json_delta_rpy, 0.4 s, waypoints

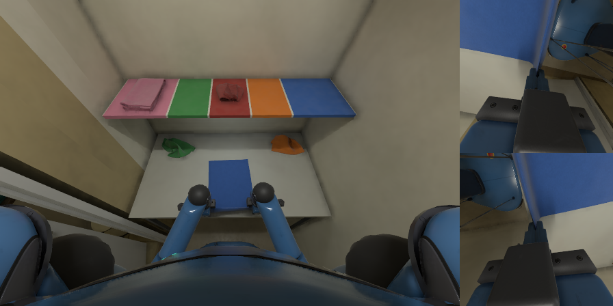R 322 -117 921, 7 0 -100, 100 4 7, 5. L 311 107 923, 7 0 -100, -100 -4 -7, 5. Base. Head 0 54. Camera 104 0 1669, 58 0 -81, 0 -100 0

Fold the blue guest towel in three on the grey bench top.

{"right": {"position": {"x": 32.6, "y": 1.8, "z": 3.1}, "rotation": {"roll": 0.1, "pitch": 3.6, "yaw": 0.0}, "grip": 0.00}, "left": {"position": {"x": 31.4, "y": 1.2, "z": 1.4}, "rotation": {"roll": -0.1, "pitch": 3.7, "yaw": 0.0}, "grip": 0.00}}
